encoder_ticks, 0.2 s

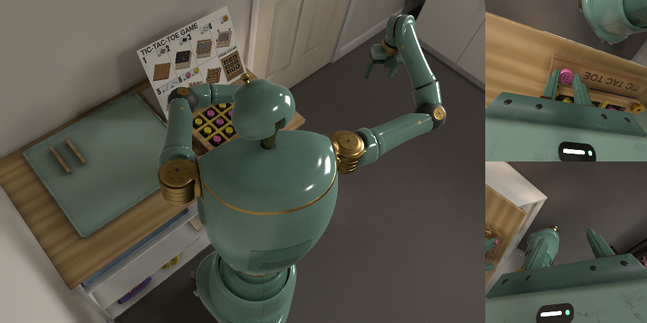R joints 96 82 -58 97 -159 161 -47, 405 -510 294, 1 0 -100, -17 -99 0, 75. L joints 94 -5 -99 84 115 -97 -29, 416 -99 61, 0 0 -100, -53 85 0, 27. Torso joints 277. Base. Camera -499 257 1386, 50 -17 -85, -23 -97 5
3144,2983,1384,3148,238,3885,1511,75,3119,1990,917,3006,3351,949,1719,27,277,0,0,2048

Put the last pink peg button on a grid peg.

3143,2983,1384,3147,238,3884,1511,75,3115,1990,916,3004,3346,951,1718,21,277,0,0,2048
